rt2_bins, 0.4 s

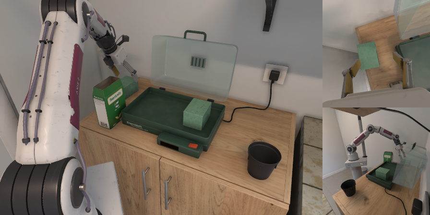R 278 690 117, 33 27 -90, 64 -77 0, 111. Camera 154 -317 612, 23 79 -56, 96 -30 -2

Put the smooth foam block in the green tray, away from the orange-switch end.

0 122 139 121 128 128 127 59
